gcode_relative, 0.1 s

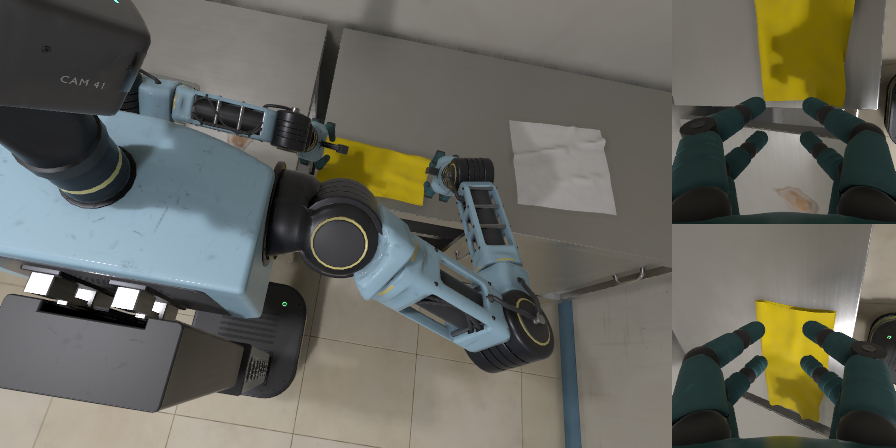R 391 -471 1018, 46 0 -89, -89 7 -45, 32, tips 18 -24 131, 19 24 131, -19 24 131, -19 -24 131. L 417 -182 1019, 45 -24 -86, -87 11 -49, 31, tips 19 24 131, 19 -24 131, -19 -24 131, -19 24 131. Camera -83 -220 1822, 36 -3 -93, 16 -98 9

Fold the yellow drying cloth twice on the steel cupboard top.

T1 G91 G1 X1.7 Y4.6 Z2.0 A0.7 B1.1 C-1.7 S36.5
T1 M100 (thumb) 0.0 -5.3 0.0
T1 M100 (index) 0.0 5.5 0.0
T1 M100 (middle) 0.0 5.5 0.0
T1 M100 (ring) 0.0 -4.8 -0.7
T2 G91 G1 X-5.2 Y6.4 Z0.1 A-0.3 B0.5 C-0.3 S31.9
